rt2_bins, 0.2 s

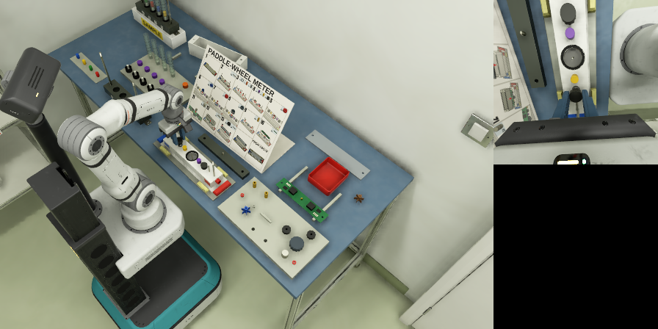R 303 62 64, 0 -1 -100, -100 0 0, 23. Base. Camera -207 -819 1356, 39 40 -83, 72 -69 0

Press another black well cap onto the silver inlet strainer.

0 128 128 125 128 128 128 224 128 128 128
